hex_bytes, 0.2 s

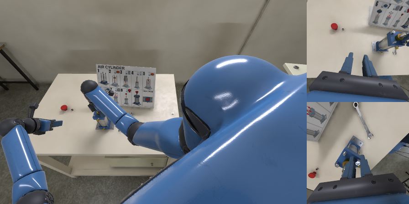R -302 705 461, -1 100 0, 70 1 -71, 18. L -521 669 380, 9 82 56, 99 0 -16, 30. Base. Head -48 52. Camera 876, 0 79 62, 100 0 0

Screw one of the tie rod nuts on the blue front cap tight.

800800800800800800FF9800800800800800800AD4800800800800800
